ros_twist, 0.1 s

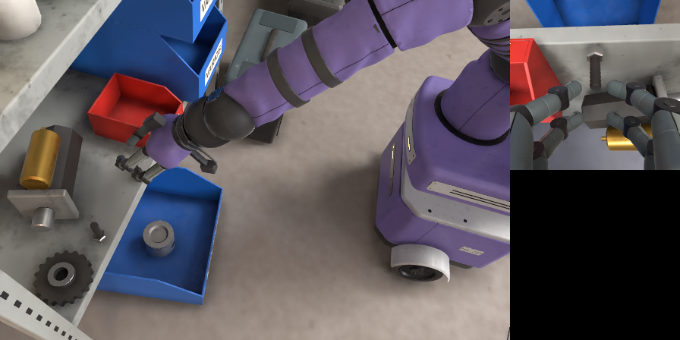R 688 319 78, 67 0 -75, 1 100 0, 24, tips 18 -20 147, 18 20 147, -18 20 147, -18 -20 147. Camera 447 673 677, 4 -55 -83, -96 -25 12

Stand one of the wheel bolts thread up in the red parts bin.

twist: {linear: {x: 0.041, y: 0.002, z: -0.046}, angular: {x: 0.00, y: 0.00, z: 0.00}}
gripper: {position: 0.024}
thumb: {thumb_x: 0.000, thumb_y: 0.000, thumb_z: 0.000}
index: {index_x: 0.000, index_y: 0.000, index_z: 0.000}
middle: {middle_x: 0.000, middle_y: 0.000, middle_z: 0.000}
ring: {ring_x: 0.000, ring_y: 0.000, ring_z: 0.000}
